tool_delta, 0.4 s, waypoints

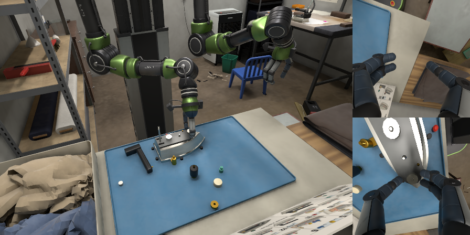R 32 539 647, 0 100 0, -11 0 99, 36, tips 0 -27 146, 12 26 146, -12 26 146. L 386 400 784, 0 100 0, 84 0 54, 60, tips 0 39 137, 12 -38 138, -12 -38 138. Base. Camera 1419, -2 59 81, 100 4 0

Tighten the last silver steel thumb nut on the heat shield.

R499500500500499486495t500504500i500497500m500496500 L500500500500500500499t500500500i500501500m500501500 B500500500
